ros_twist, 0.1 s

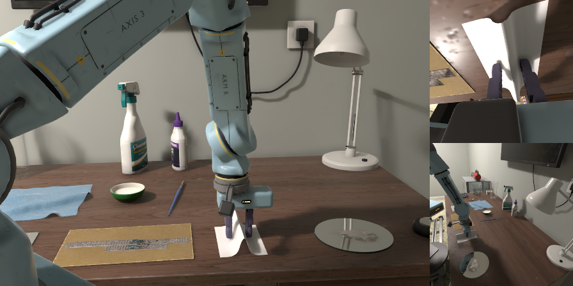R 540 -9 19, 0 0 -100, 68 -74 0, 27. Camera -99 -473 399, 76 60 -24, 62 -79 -2

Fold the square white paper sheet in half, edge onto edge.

twist: {linear: {x: -0.001, y: 0.001, z: 0.029}, angular: {x: 0.01, y: -0.03, z: 0.00}}
gripper: {position: 0.016}
